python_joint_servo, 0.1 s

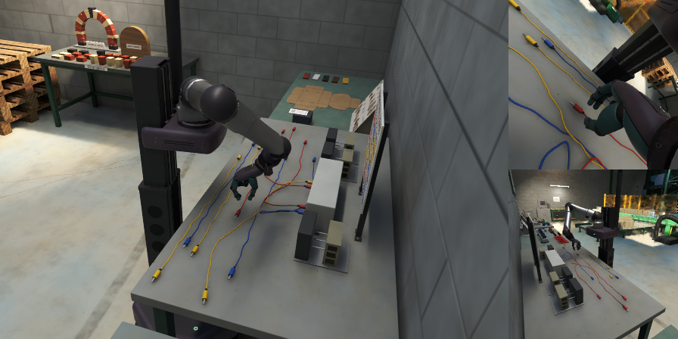R joints 65 76 53 120 114 -77 40, 259 -104 80, 0 0 -100, -100 0 0, 25, tips 15 27 124, 23 67 125, 6 66 125, -10 41 66, -22 39 60. Torso joints 864. Base. Camera 400 -1215 855, -9 86 -51, 99 13 5
arm.servo_j([1.128, 1.321, 0.931, 2.097, 1.982, -1.351, 0.693])
arm.gripper.move(0.025)
arm.move_thumb(0.015, 0.027, 0.124)
arm.move_index(0.023, 0.067, 0.125)
arm.move_middle(0.006, 0.066, 0.125)
arm.move_ring(-0.010, 0.041, 0.066)
arm.move_little(-0.022, 0.039, 0.060)
torso.move(0.864)
base.move(0.000, 0.000, 0.000)

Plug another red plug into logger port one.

arm.servo_j([1.174, 1.377, 0.859, 2.089, 1.958, -1.266, 0.759])
arm.move_thumb(0.014, 0.027, 0.124)
arm.move_little(-0.021, 0.039, 0.060)
